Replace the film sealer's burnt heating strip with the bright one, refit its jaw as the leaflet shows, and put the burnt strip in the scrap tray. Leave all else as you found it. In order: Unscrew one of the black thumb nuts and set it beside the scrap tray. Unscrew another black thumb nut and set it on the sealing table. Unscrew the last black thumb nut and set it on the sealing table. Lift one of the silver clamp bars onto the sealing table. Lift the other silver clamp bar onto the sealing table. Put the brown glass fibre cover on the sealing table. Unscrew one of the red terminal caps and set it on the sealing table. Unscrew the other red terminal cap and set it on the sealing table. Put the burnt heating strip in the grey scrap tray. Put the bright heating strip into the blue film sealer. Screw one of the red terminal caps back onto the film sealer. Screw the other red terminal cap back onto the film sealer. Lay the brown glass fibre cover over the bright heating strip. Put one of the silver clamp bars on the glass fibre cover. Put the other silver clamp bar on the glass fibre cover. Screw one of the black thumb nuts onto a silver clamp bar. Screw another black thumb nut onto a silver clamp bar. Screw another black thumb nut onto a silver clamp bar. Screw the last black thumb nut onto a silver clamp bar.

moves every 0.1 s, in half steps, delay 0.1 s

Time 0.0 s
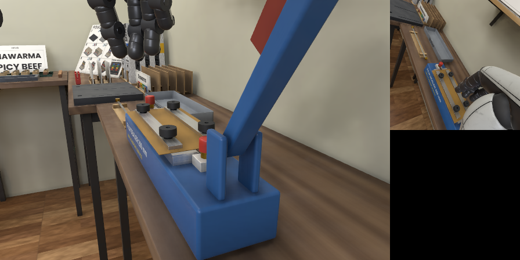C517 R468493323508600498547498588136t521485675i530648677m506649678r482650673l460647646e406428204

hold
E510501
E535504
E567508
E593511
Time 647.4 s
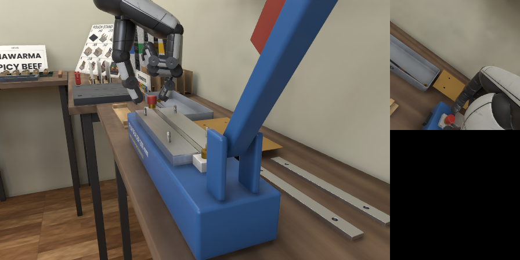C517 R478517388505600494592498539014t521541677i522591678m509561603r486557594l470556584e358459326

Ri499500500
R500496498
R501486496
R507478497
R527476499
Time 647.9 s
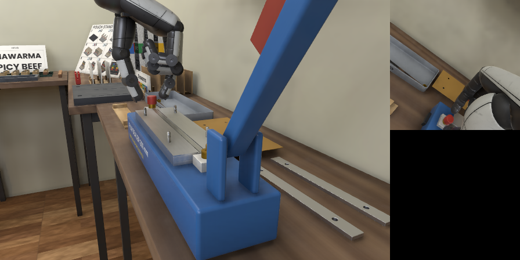C517 R478515388505600494592498539014t521541677i521591678m509561605r486557594l470556584e358459326

R547484499
R565494498
R574504495
R574514493
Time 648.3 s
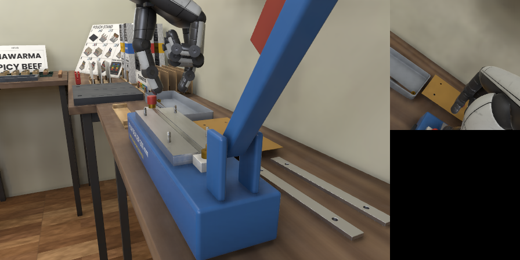C517 R490512388504600494592499539014t521541677i521591678m509561605r486557594l470556584e366458330

R571522489
R565534488
R562544485
R562550485
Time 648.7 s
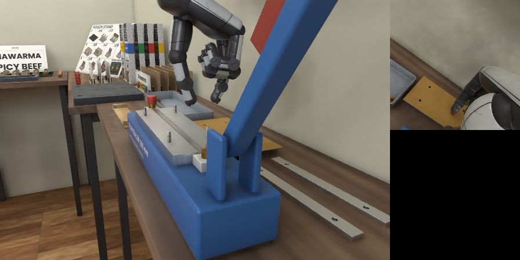C517 R505519386503600494592500539014t521541677i521591678m509561605r486557594l470556584e379458335

R559546487501500496500
R552538495
R540528501
R524524502
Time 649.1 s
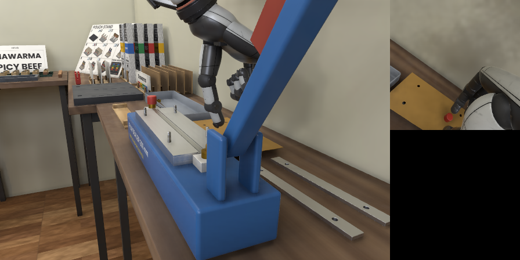C517 R517528384504600493592499540014t521541677i521591678m509561605r486557594l470556584e391460338

R510516502
hold
hold
hold
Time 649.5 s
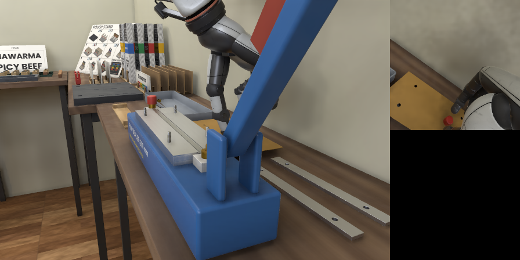C517 R520531385504600494592498539014t521541677i521591678m509561605r486557594l470556584e394461339

hold
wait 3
R498500500
R496502499
R498504498
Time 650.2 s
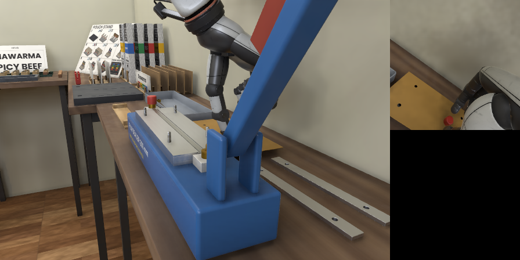C517 R520531385505600494592498539014t521541677i521591678m509561605r486557594l470556584e394461339

R498504498
hold
R498500500
hold
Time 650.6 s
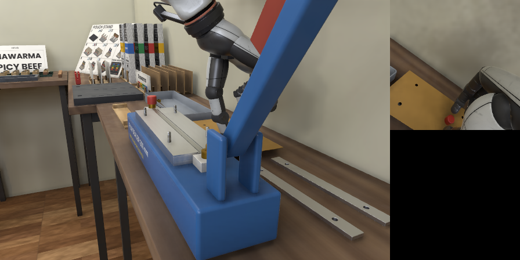C517 R520532385505600494592498539014t521541677i521591678m509561605r486557594l470556584e394461339

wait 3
R498500498
R498502500
R498502500
hold
R500500498
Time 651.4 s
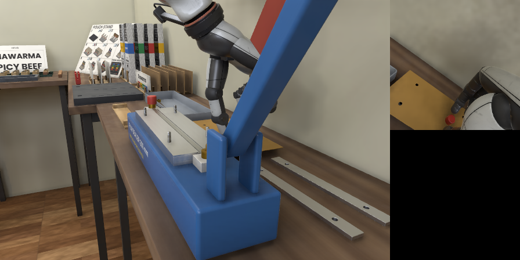C517 R519533385505600494592498539014t521541677i521591678m509561605r486557594l470556584e394461339

hold
R500502500
hold
R498502500
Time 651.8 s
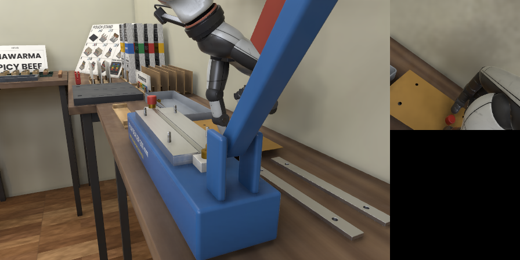C517 R520533385505600494592498539014t521541677i521591678m509561605r486557594l470556584e394461339

R498498500
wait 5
Rt500505500i500497500
Ri500496500
Rt500505500i500496500
Rt500505500i500496500
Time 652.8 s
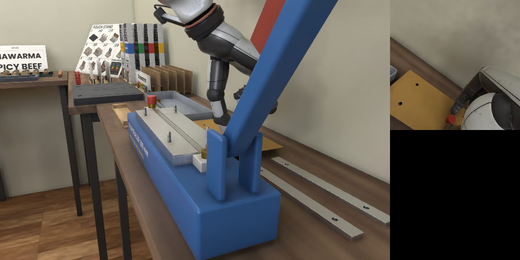C517 R520533385505600494592498539008t521546677i522589678m509562605r486557594l470556584e394461339

Rt500505500i500496500
Rt500505500i500495500
Rt500501499i500498499
Rt501505498i501495498m500500499r500500498l500500499
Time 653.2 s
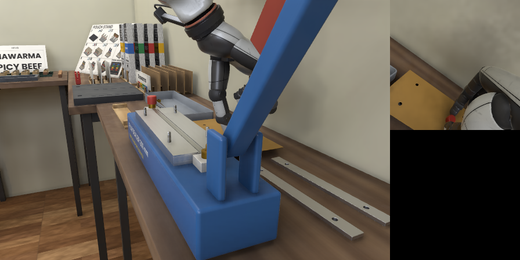C517 R520533385505600494592498539003t521549677i522586679m509562605r486557594l470556584e394461339

Rt501510497i502491497m500499495r500500496l500500496
Rt501512496i501490497r500500496l501500496
Rt501509498i501492498m500500495r500500496l501501496
Rt500505499i500495499m500500495r500500496l501501496
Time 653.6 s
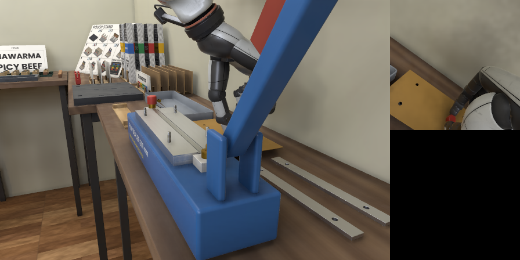C517 R520533385505600494592498539001t521551676i522585678m509561601r486557590l470556581e394461339

Rt500503499i500496499r500500496
R498496500m500500496r500501496l500501497
R498488500t501505499m500501497
R495476495r499502498
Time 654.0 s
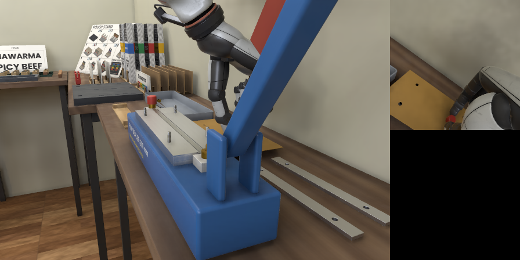C517 R520533385505600494592498539002t521549676i522585678m510562595r486558585l470557576e394461339

R491468484
R487464473
R479462460
R475460451
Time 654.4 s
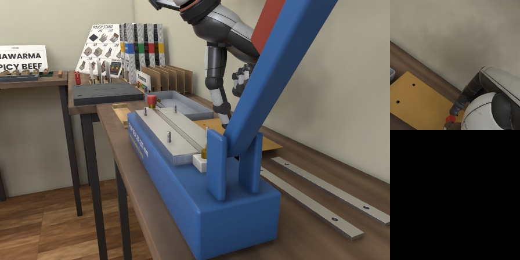C517 R518526381505600494592498539002t522550677i522585678m510562594r486559584l470558576e392460338

R471460446t500505498
R473462446t500506498i501494498m500501499r500501499
R471462446t500507498i501493498m500501497r500501497l500501498
R471464446t501508498i501492498m500501497
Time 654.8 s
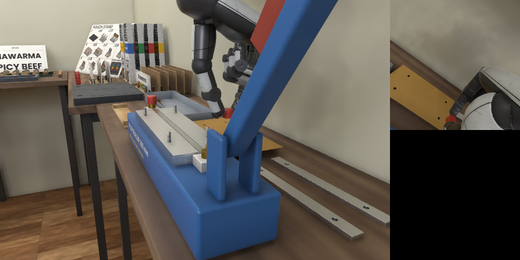C517 R512518370506600494592497539003t521550676i522585678m510563593r486559583l470558575e384458335

R474470442t501510497i501491497m500500497r500501497l500501498
R479480439t501511497r500502498
R484488434
R488494431m499500499l500500499
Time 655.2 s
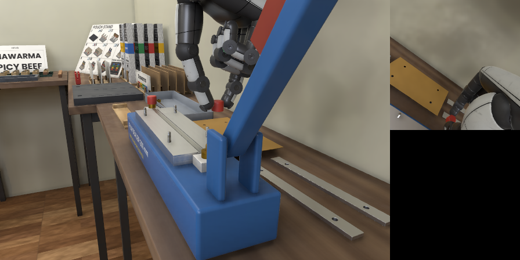C517 R507513357506600494592497539002t521550676i522584678m510563590r486561580l469559573e377458333

R488498431t501510497i501490497
R488498431t501509497i501491497
R489498429t501510497i501490497
R490500431
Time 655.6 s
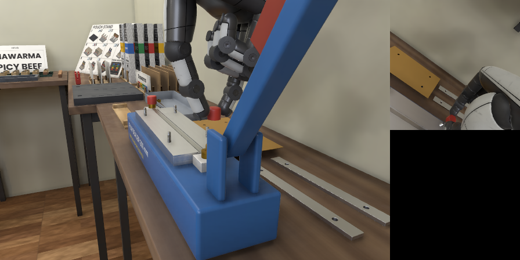C517 R505512342506600494592497539002t521551676i522584678m509564589r486561580l468559572e375458332

R491500441
R493500452
R492500466t501508498i501492498
R494500479t501507498i501493498
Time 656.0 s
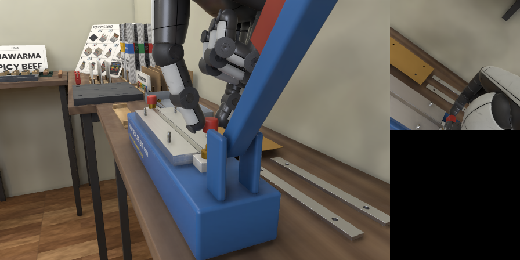C517 R503512330505600494592497539002t521551676i522584678m509564589r486561580l468559572e375458332

R496500491t501504499i501496499
Rm500500502r500499501l501500502
Rm500500503r500499502l501499502
Ri500496499r500499502l501499502
